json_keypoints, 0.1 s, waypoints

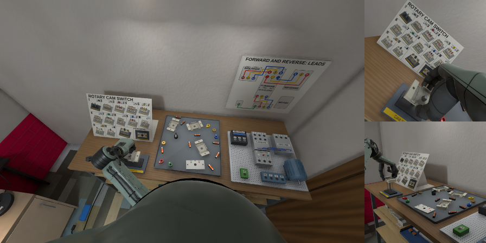R 397 389 111, 0 -1 -100, 100 10 0, 51, tips 20 20 149, 31 90 150, 8 90 150, -14 52 67. Base. Camera 103 16 884, 60 13 -79, 21 -98 0
{"arm": {"points": [397.3, 390.6, 231.4, 361.9, 385.5, 111.5, 432.5, 392.5, 111.3], "thumb": [19.8, 20.4, 148.7], "index": [30.9, 90.4, 149.8], "middle": [7.7, 90.3, 150.3], "ring": [-13.6, 52.1, 67.4]}, "base": [0.0, 0.0, 0.000]}

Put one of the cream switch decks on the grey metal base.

{"arm": {"points": [397.4, 390.7, 228.2, 369.0, 386.3, 108.3, 425.5, 391.8, 108.2], "thumb": [20.8, 36.2, 146.5], "index": [29.6, 82.9, 148.7], "middle": [8.1, 82.6, 147.7], "ring": [-13.6, 51.2, 67.3]}, "base": [0.8, 0.0, 0.000]}
